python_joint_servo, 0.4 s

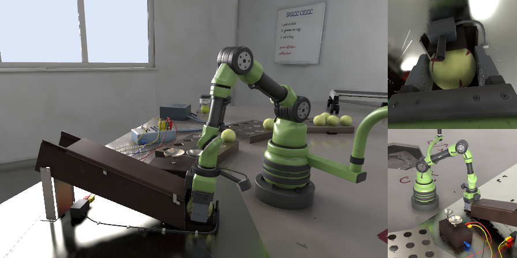R joints -1 54 114 -31 9 65, 303 -9 36, 9 -6 -99, 62 79 0, 64. Camera 666 529 413, -52 -82 -25, -85 53 2
arm.servo_j([-0.010, 0.944, 1.994, -0.547, 0.154, 1.138])
arm.gripper.move(0.064)

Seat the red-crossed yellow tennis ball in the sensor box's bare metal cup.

arm.servo_j([-0.016, 0.780, 2.055, -0.345, 0.258, 0.889])
arm.gripper.move(0.061)
